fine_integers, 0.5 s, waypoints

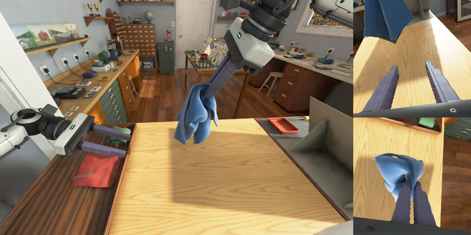R 449 -254 370, 41 21 -89, 87 -37 31, 7. L 500 12 202, -31 -86 -40, -92 38 -9, 53. Base. Head -22 36. Camera 151 -33 537, 75 -30 -59, -38 -93 0
44893,-25392,36961,24465,17201,7274,654,49981,1243,20230,11092,-17684,8398,5337,0,0,0,-3846,6274

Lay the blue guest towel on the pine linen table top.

44062,-25933,37035,27161,15186,5897,431,50881,-248,21196,10902,-15946,8839,5337,-3,-7,0,-3842,6277
